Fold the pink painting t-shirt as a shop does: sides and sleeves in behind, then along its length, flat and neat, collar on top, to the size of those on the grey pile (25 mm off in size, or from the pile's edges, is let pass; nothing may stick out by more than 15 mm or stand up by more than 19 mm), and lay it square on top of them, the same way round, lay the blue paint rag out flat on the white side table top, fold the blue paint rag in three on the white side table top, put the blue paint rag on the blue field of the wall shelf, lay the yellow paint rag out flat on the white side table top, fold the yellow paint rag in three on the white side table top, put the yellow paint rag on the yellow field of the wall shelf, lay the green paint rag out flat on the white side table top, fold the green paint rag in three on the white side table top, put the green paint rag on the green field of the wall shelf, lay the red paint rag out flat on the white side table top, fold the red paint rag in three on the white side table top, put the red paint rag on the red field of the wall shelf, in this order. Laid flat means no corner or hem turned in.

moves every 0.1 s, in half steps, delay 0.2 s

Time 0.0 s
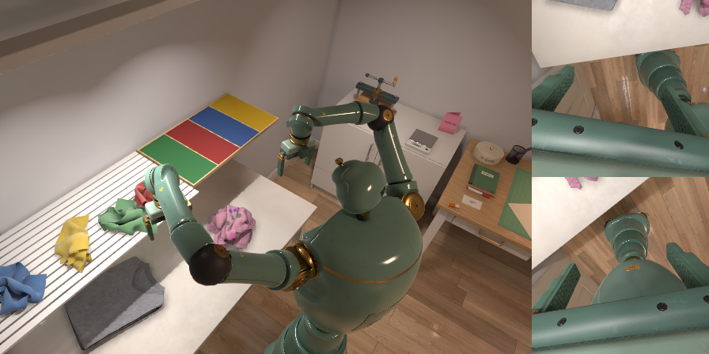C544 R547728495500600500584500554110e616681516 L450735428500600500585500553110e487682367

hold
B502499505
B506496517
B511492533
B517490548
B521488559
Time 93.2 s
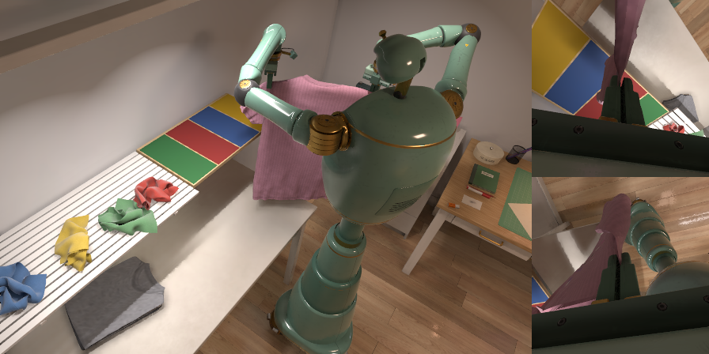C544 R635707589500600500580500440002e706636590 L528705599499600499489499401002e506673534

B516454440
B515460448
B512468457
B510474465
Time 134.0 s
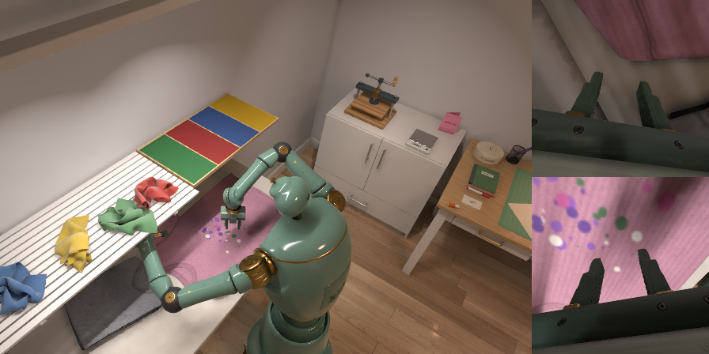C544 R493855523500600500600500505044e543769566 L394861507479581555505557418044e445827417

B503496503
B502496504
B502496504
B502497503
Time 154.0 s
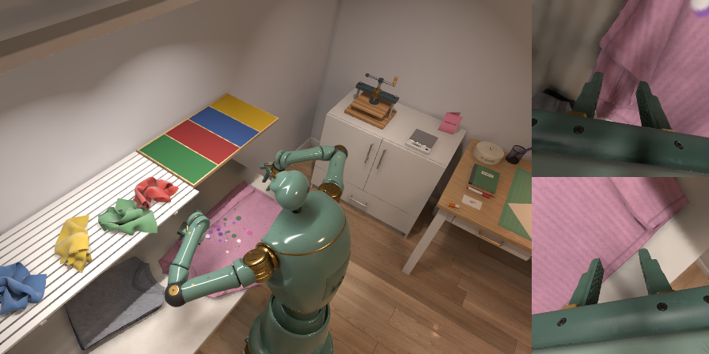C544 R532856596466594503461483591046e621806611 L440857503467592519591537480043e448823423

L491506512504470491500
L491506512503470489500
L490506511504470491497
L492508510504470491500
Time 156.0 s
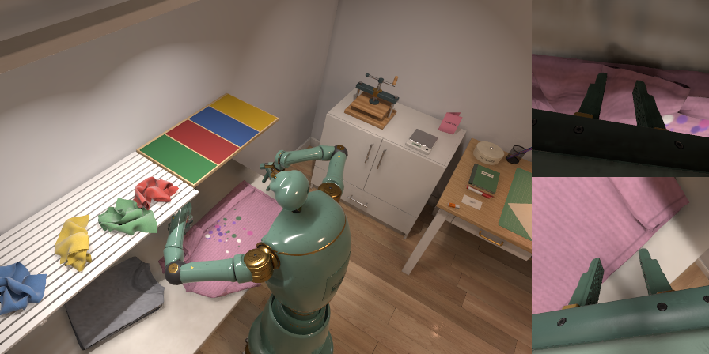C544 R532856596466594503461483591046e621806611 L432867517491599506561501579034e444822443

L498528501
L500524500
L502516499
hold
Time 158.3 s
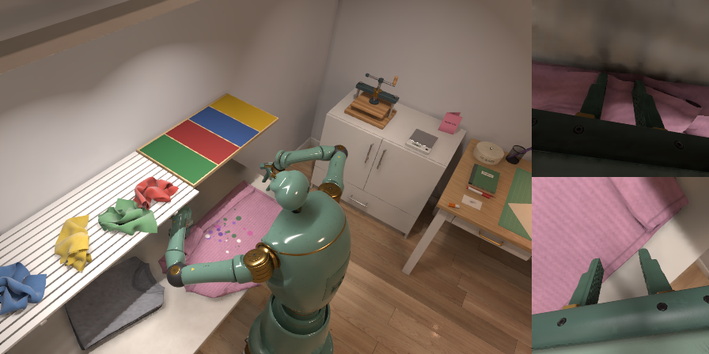C544 R532856596466594503461483591046e621806611 L432876518492599506559500581024e446827443

L502502499500500500495
hold
L500500500
hold
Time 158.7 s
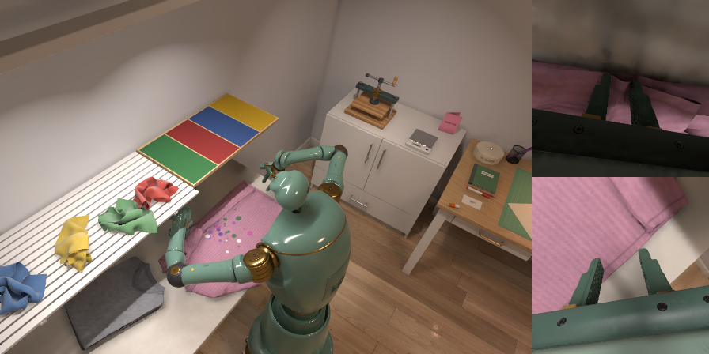C544 R532856596466594503461483591046e621806611 L432876518492599506559500581024e446827443

L500502500
hold
L502502499500500500493
hold
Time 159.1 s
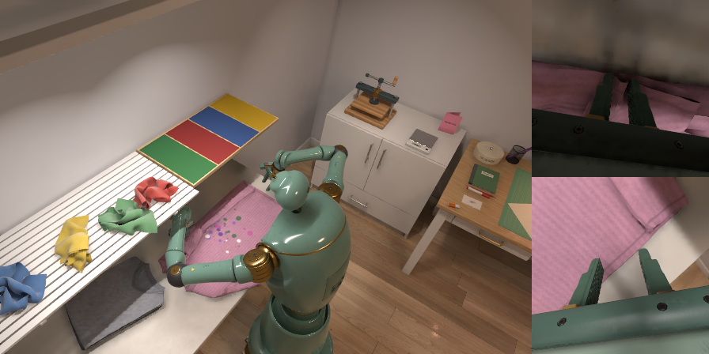C544 R532856596466594503461483591046e621806611 L432876518492599506559500581019e446827443

L500500500500500500495
L500502500
hold
hold
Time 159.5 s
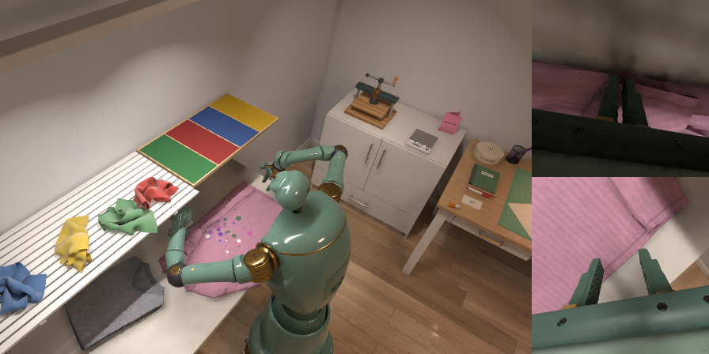C544 R532856596466594503461483591046e621806611 L432876518492599506559500581007e446827443

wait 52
L502498499
L503494498
L504488495501500502495
L504480495
L507478496504500502500
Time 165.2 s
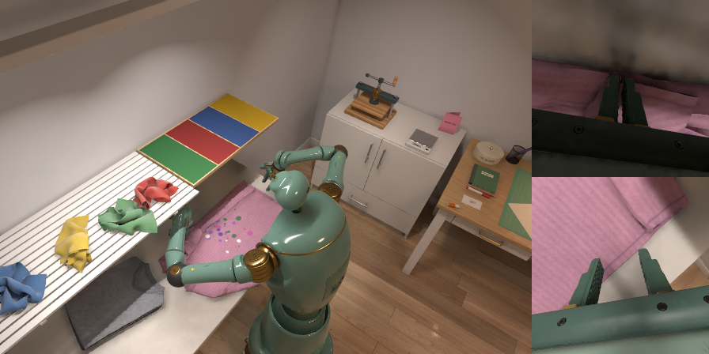C544 R532856596466594503461483591046e621806611 L432875517492599506559500581006e446827443

L507480496506500506500
L508480495508498509500
L510480494508498509500
L507484493504500507500
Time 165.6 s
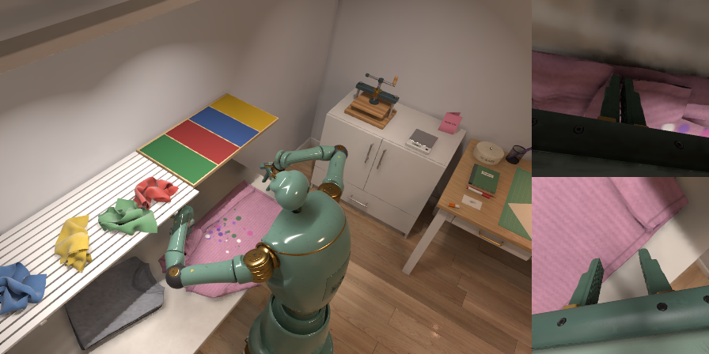C544 R532856596466594503461483591046e621806611 L434871516487599510559499581004e445825439

L505490497503500505500
hold
L502498499
hold
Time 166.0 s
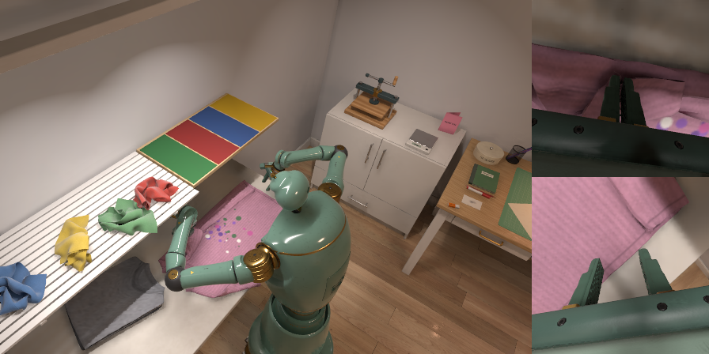C544 R532856596466594503461483591046e621806611 L435868516483598513559500581004e445824437

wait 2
L498500501 B499500500
L495498503 B498500501
L493498504 B496499501
L491498508 B494499501
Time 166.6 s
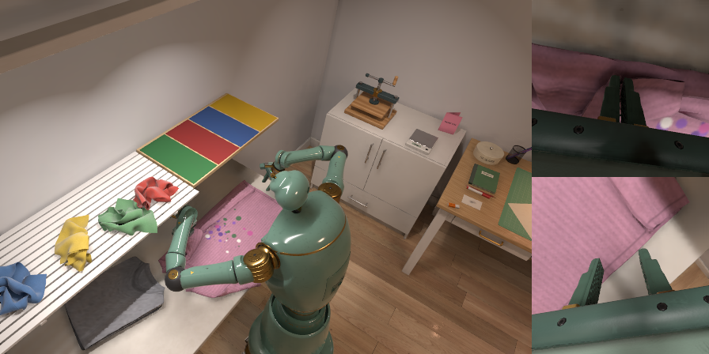C544 R532856596466594503461483591046e621806611 L435868515483598513559500581004e445824437

L490498511 B493499501
L487498510 B492499501
L482500513 B490498502
L483498515501502502500 B488498502
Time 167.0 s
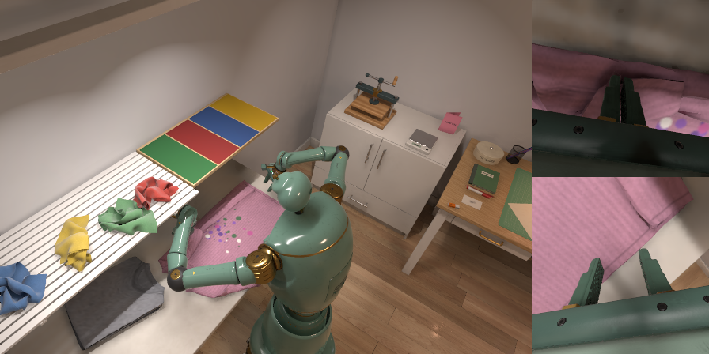C544 R534856595466594503461483590046e622806610 L435868516483598513558500581004e447824437

L483498518 B487498502
L478498518 B487498503
L477500519500500500500 B486498503
L476500522 B485497503
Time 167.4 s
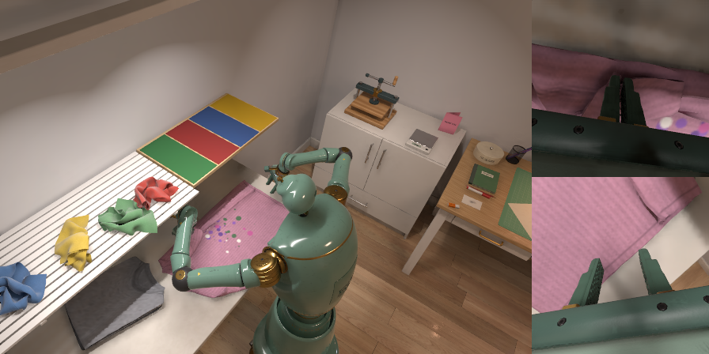C544 R538856591466594503460483590046e627806607 L435868515483598513558500581004e453824438

L476496522 B485497503
L476498522501502502500 B484497503
L475500520 B484498503
L473498521 B484498503
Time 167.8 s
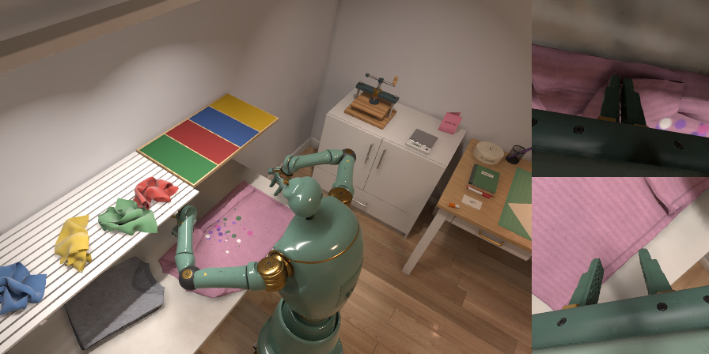C544 R543856587466594502459483590046e631806604 L435868516483598513558500581004e459825439

L474498523 B484497503
L476498522500502500500 B484497503
L478498521 B485498502
R501498497 L477498519 B485498502
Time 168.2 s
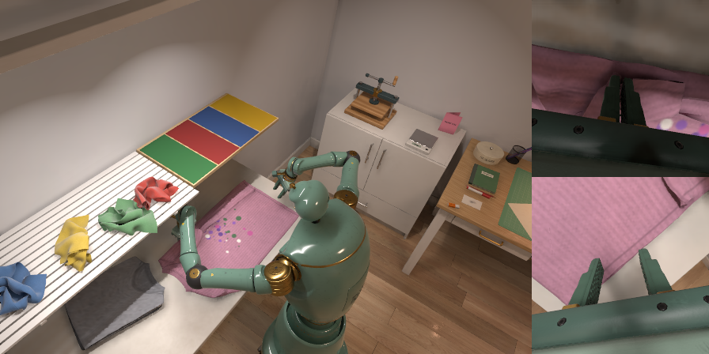C544 R547856584466594502459483589046e635806602 L435869516483598513558500581004e465824440

L478500518 B486497503
L482498516 B488498503
L482500516501502502500 B489498502
L482500513 B490498502
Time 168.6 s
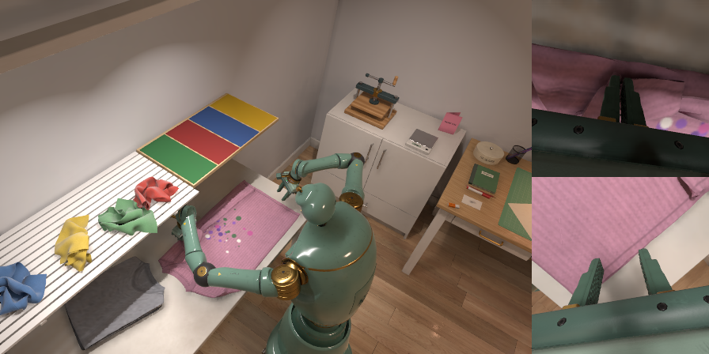C544 R552856580465594502458483589046e640806599 L435868516483598513558499581004e471824443

L487496513 B491499502
L489496509 B492499501
L491500508 B494499501
L494500506 B496499501
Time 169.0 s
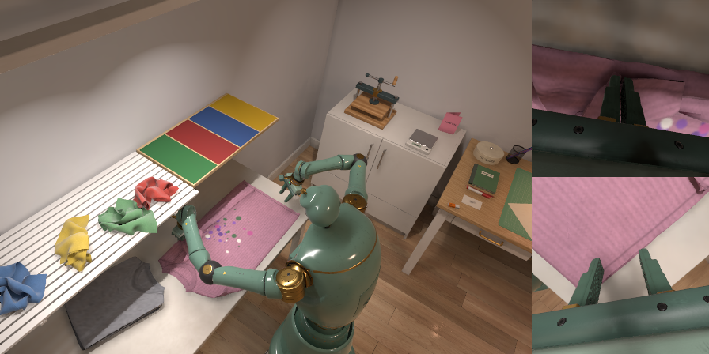C544 R555856577465594502457483589046e643806596 L435868515483598513559499581004e477822445

L497498502 B497499500
hold
L500498500
hold
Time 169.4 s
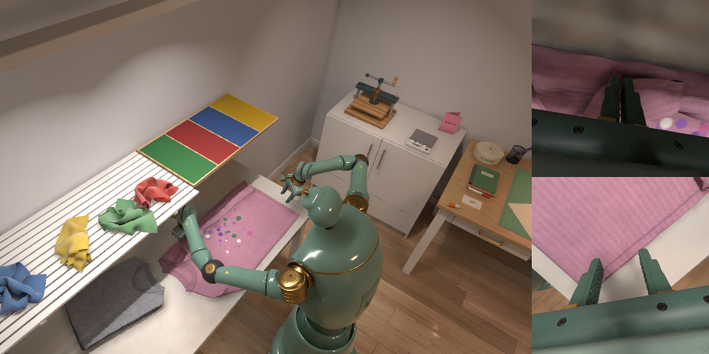C544 R556856577466594502457483589046e644806596 L435868516483598513558499581004e479822446

hold
hold
L507494496501500502500
L512492493503500505500
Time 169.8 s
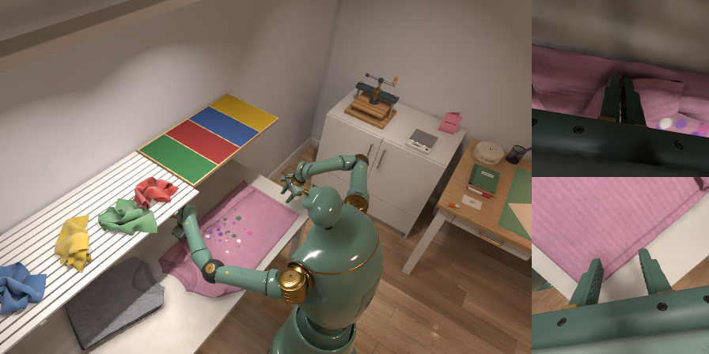C544 R556856577466594502457483589046e645806596 L435868516483598513558499581004e479822446

L519486486505500508500
L526482481506500510500
L529482479506500510500
L529484479508500509500
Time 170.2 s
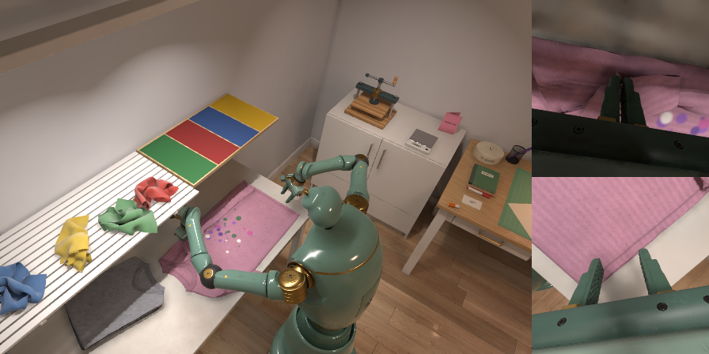C544 R556856577465594502457483589046e645806596 L438866514478596516558500581004e478823441

L531484478507502507500
L534486479504504507500
L533490482504506507500
L534492483506506506500
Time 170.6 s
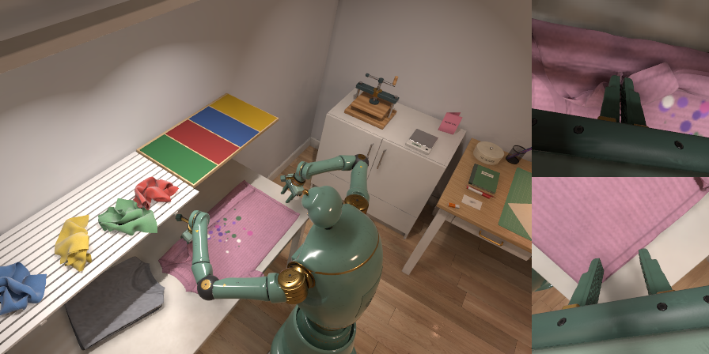C544 R556856577465594502457483589046e645806596 L445862509470593522560500580004e476824427

L535494481505504504500
L537496479503504505500
L534502479503506505500
L532506480503506505500
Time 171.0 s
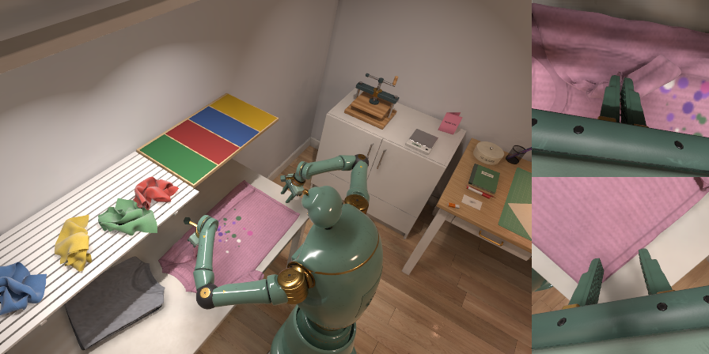C544 R556856577465594502457483589046e645806596 L453861505467591526563500578004e477825420

L532510480504506502500
L529510479504504502500
L532514480502504503500
L532516480501506502500
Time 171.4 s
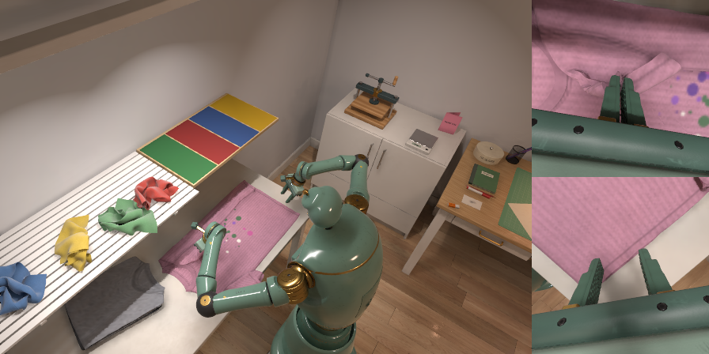C544 R556856577465594502457483589046e645806596 L459863501466589530566500575004e477826414

L531520478500506500500
L528520480
L529526482499502498500
L525526484500504500500
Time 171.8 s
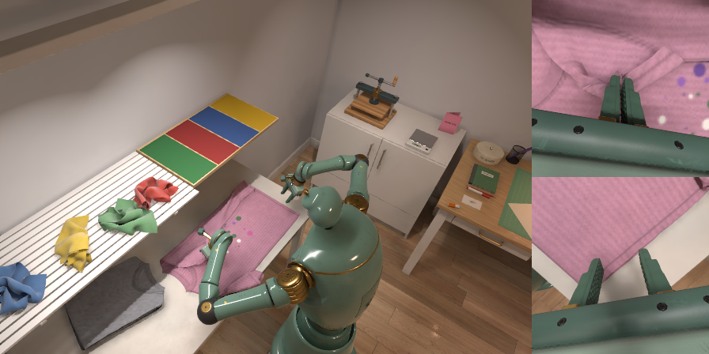C544 R556856577465594502457483589046e645806596 L466867496465588532568500573004e479828408

L519522486
L513514490
L507508496
hold
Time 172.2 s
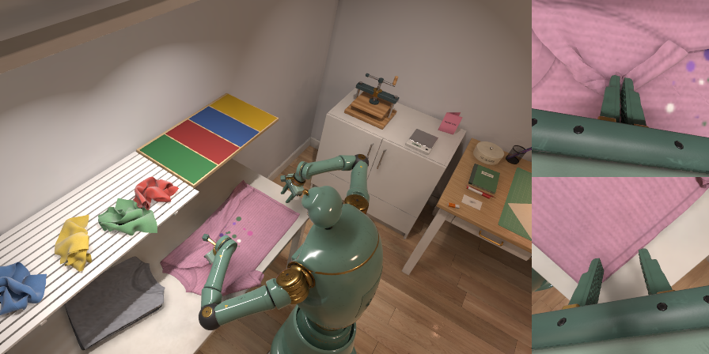C544 R556856577465594502457483589046e645806596 L470872493466588533569500572004e481830404

hold
hold
L500498500500500500514
L500498500500500500504
L500498500500500500514
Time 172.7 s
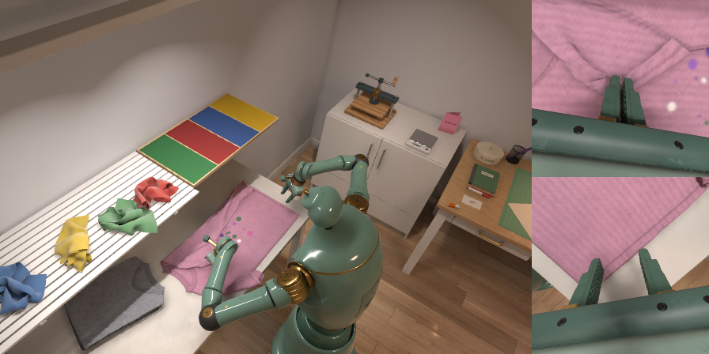C544 R556856577465594502457483589046e644806596 L471873493466588533569500572004e481831404

hold
L503496498500500500523
L505494497
L509488492500500500525
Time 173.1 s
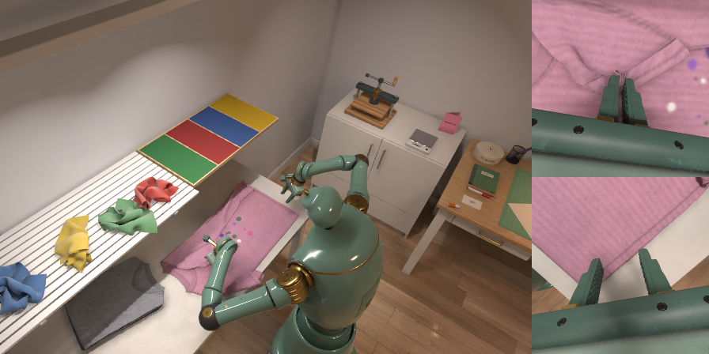C544 R556856577465594502457483589046e644806596 L471873493466588533569500572006e481830404

L516484488
L520480487
L521478489
L521470499499500498505
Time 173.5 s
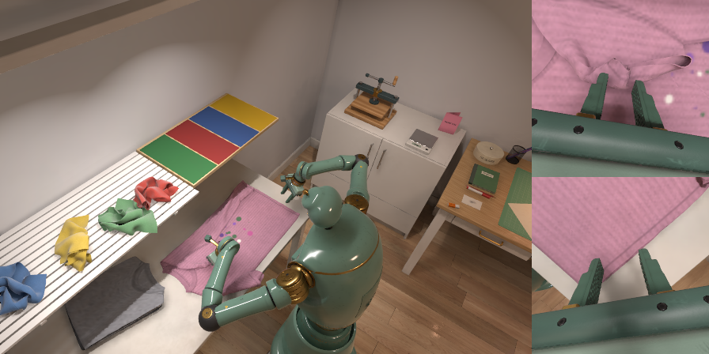C544 R556856577465594502457483589046e644806596 L473870491466588533570500572031e481829403

L520460513
L520452528496502498504
L520450532496504498500
L520450532496504498504
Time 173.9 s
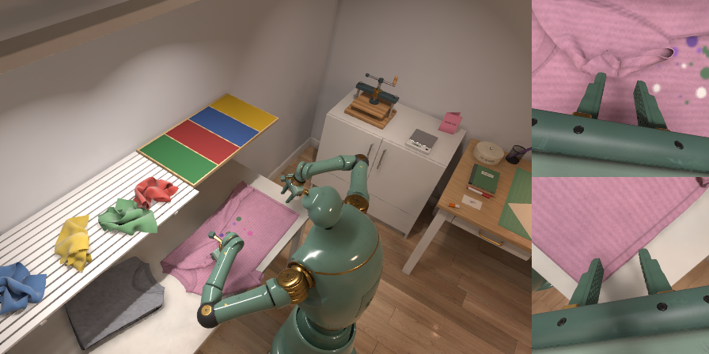C544 R556856577466594502457483589046e644806596 L478861493467589532570500571040e478825407

L519448531498502497500
L518452529498502497500
L515462521
L510476513
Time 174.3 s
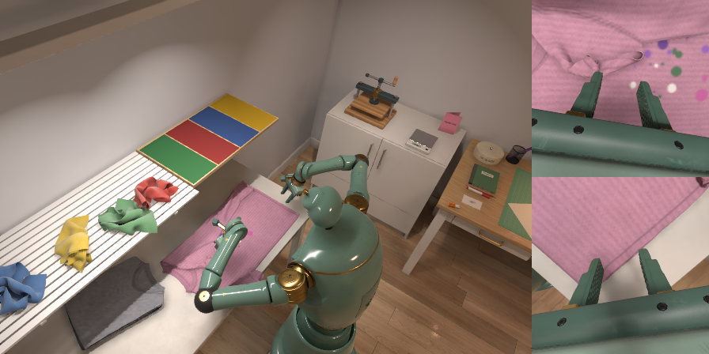C544 R556856577466594502457483589046e644806596 L482850500470590531571500570044e475819418

hold
L502498499500500500505
hold
hold
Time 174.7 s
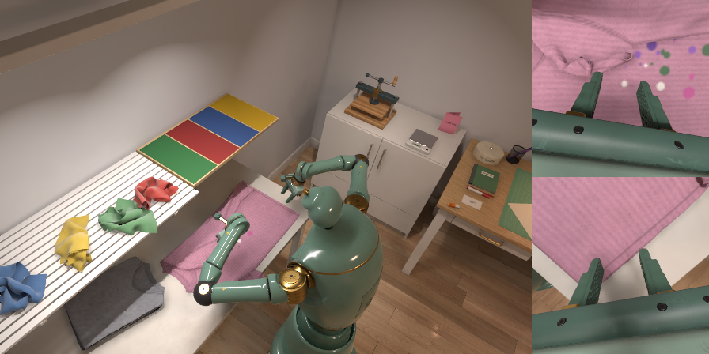C544 R556856577466594502457483589046e644806596 L484848502470590530572500570049e475816420

L500500500500500500497
hold
hold
hold
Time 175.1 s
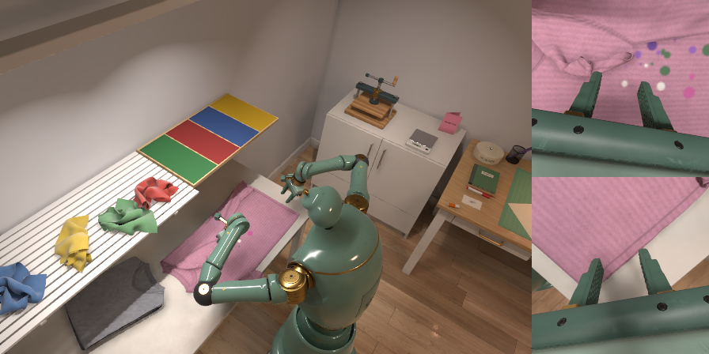C544 R556856577465594502457483589046e644806596 L484848502470591530572500570046e475816420

R490500506497498499500 L493506500498496497500
R476502518496496498500 L482516502495490492500
R460506530494494499500 L468526506492482486505
R446508538492492498500 L459532507489478483500
R442510543489490497500 L457536506489476483500
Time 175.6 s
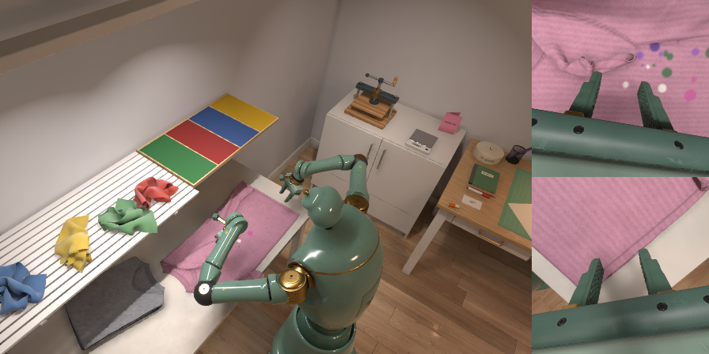C544 R554856579466594500456485588046e642806596 L482849502472592527569500572046e475817421

R440510544489490497503 L455536504489476483500
R440508544492492498500 L455534504488476481500
R440508544492492498496 L458534505487474482503
R440508544492490498500 L460532504488474484500
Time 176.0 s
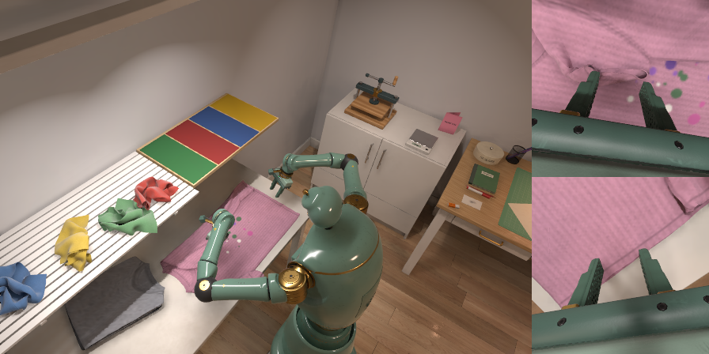C544 R540859589469594489449494586049e627809598 L471858504482597514553498585051e475818427

R447508540492490498500 L464530503490478485500
R455508530497490499500 L475528501495486492500
R463510521502488499500 L487526501
R470512516503488498500 L494524499500500500500
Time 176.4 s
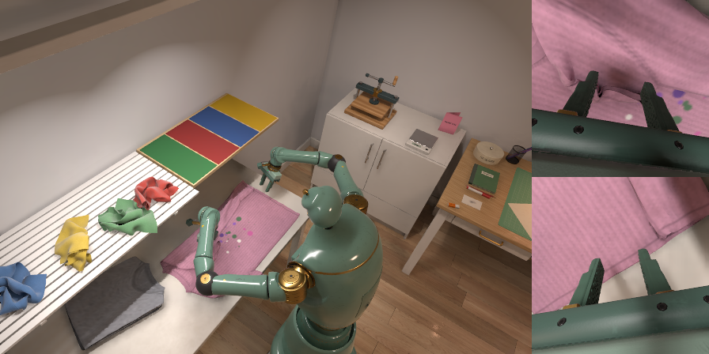C544 R527861598472594480442501582045e612811597 L462865505494600503537500593054e476819433

R473514514503488498500 L497522499
R475512513502488499500 L498522501
R477510512502488499500 L498522501
R480506510503490501500 L497518499
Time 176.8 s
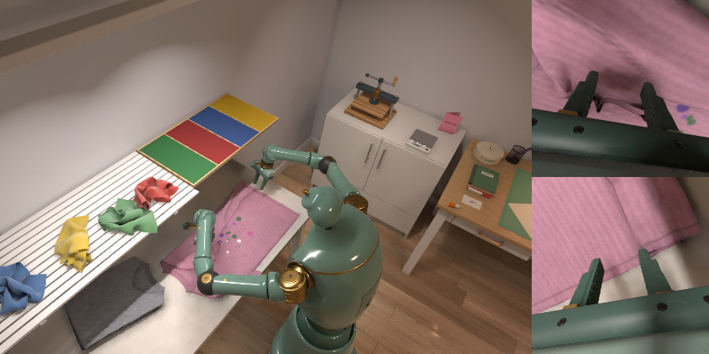C544 R520864602476595478435501576045e602812594 L461871505494600502536500593054e476822433

R487504506503494501500 L500512500
R494500501502496499500
R498498501
hold
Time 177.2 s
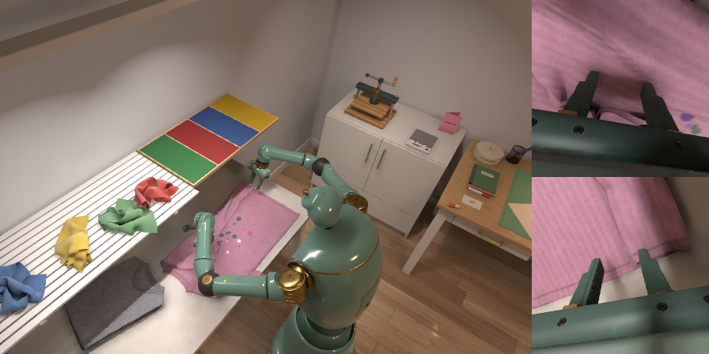C544 R517866604478595478430500571045e597813592 L460875505494600502536500593054e477824433

hold
L505500497
L508500495
L514502492
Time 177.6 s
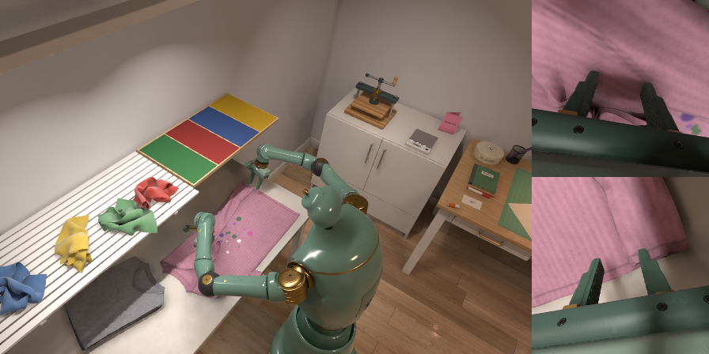C544 R516865604478595478429500571045e597813592 L461875505494600502536500593054e477824433

L519504488501498502500
L520504487
L521502489
L521500489
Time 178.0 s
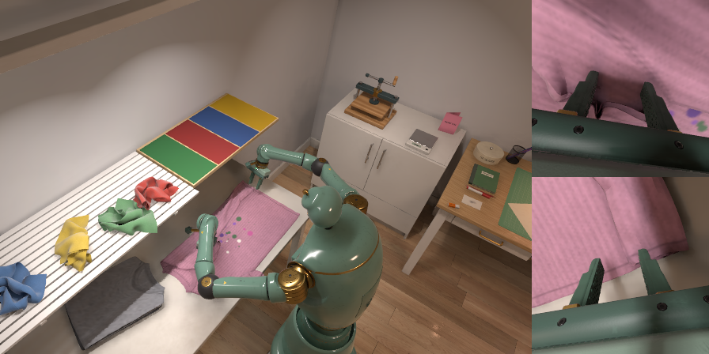C544 R516865604478595478429500571045e597813592 L464876503493600503536500593054e477825430

L523500488
L524500490e501508490
L524500490
L524500490
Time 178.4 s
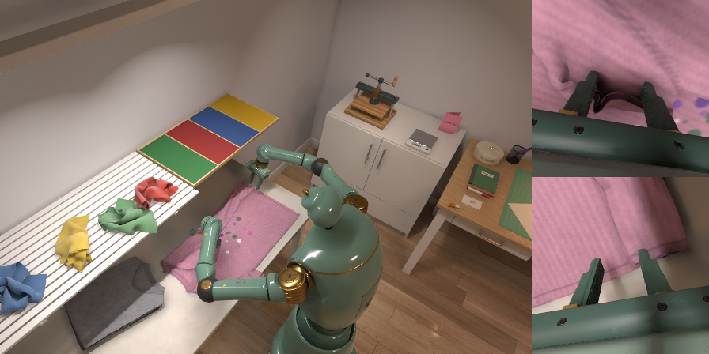C544 R516865604478595478430500571045e597813592 L469876501493600503536500593054e477825427

L526500489
L526500489
L524500490
L523500488
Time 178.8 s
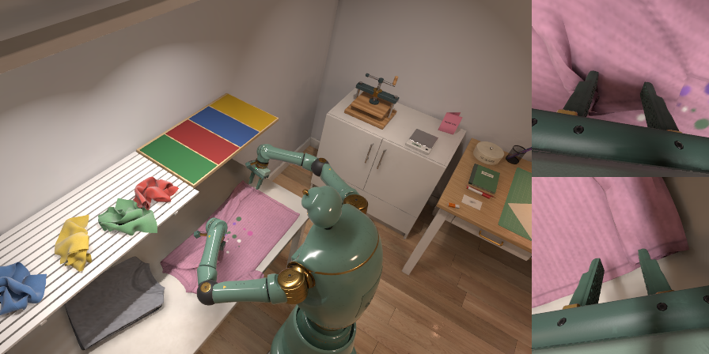C544 R516865604478595478430500571045e597813592 L474876499493600503536500593054e477826425

L523500488
L524498490
L526496489
L525496487
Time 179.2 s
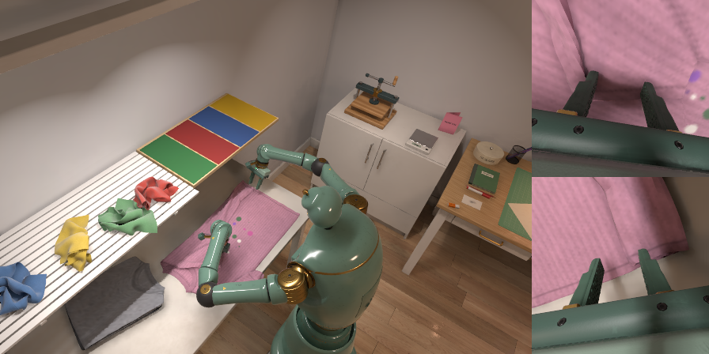C544 R516865604478595478429500571045e597813592 L479876497493600503536500593054e476826423

L525496487
L525496487
L524496490
L524492490
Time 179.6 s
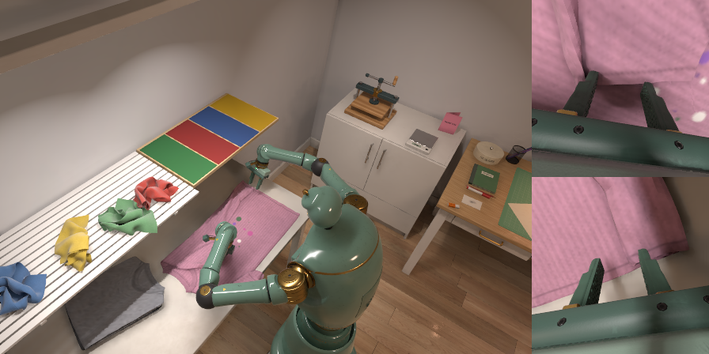C544 R516865604478595478429500571045e597813592 L485876494493600503536500593054e476825421

L525486487
L525480484
L523476483500502500500
L519466486501506506500
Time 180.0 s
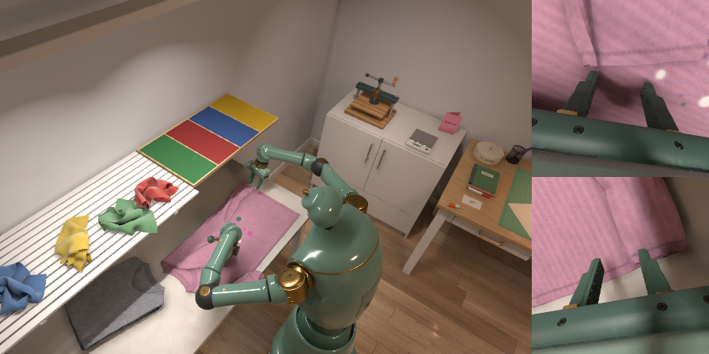C544 R516865604478595478429500571045e597813592 L490873491493600503536500593054e476823419

L519454488506512513500
L519444488508518516500
L518442487509520518500e496472490
Re503492501 L515452490508516516500
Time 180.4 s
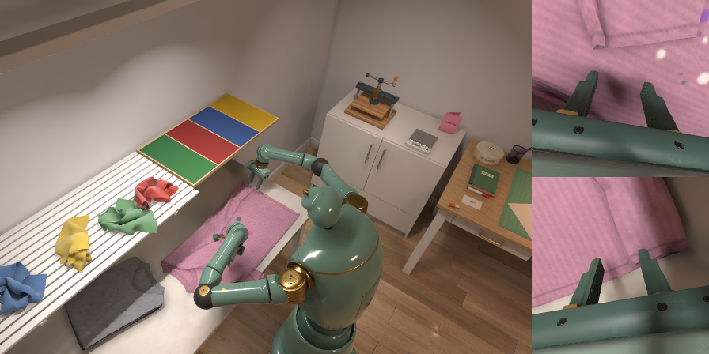C544 R516865604478595478429500571045e597813592 L494865489487599507542499591054e475819418

L510466494505510511500
L505482497
hold
hold
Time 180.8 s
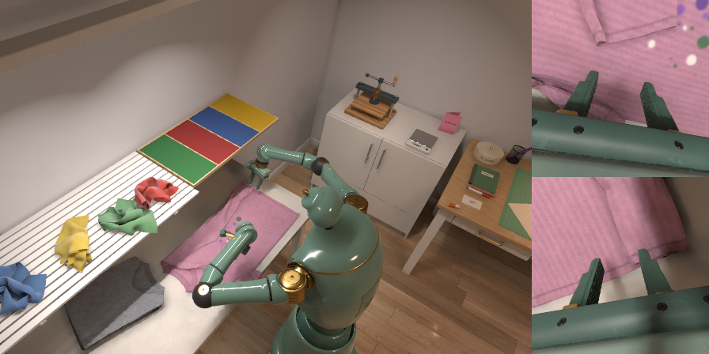C544 R516865604478595478429500571045e597812592 L497856487478597513551500586054e474813416

L502498499
R500500500501498502491
R486512504504490500500
R473526505505480497493
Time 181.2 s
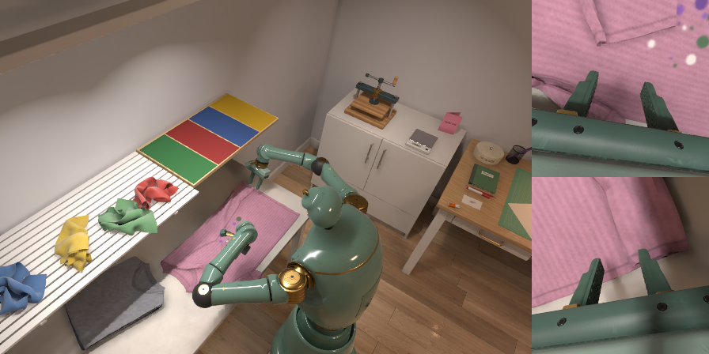C544 R516865604478595478429500571045e597812592 L497856487478597513551500586054e474813416

R469532503506478494500
R473532503507482496500
R484528501504488500500
R496524500
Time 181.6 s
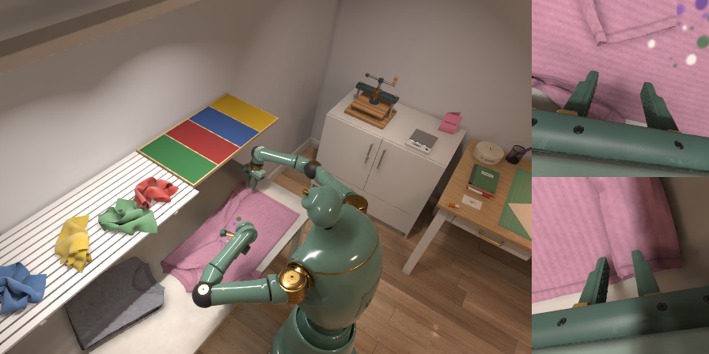C544 R511871605484596479421500561030e588814588 L496856487478597513551500586054e474812416

R500514500 L502500499
R500504500
hold
hold
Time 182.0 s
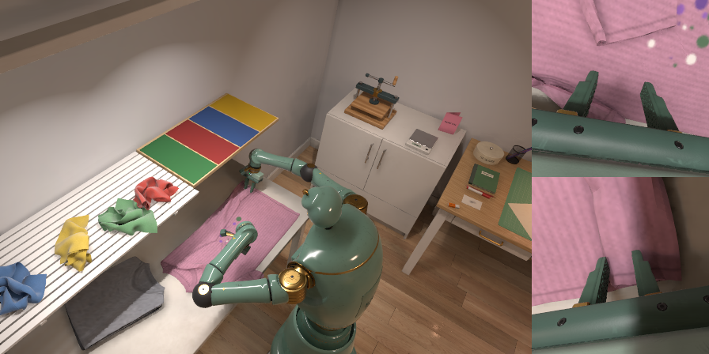C544 R509875605484597479418499558030e583816585 L497856487478597513551500586054e474813416

hold
R503500501
R502502499
R500502500
R500502500
R502502499
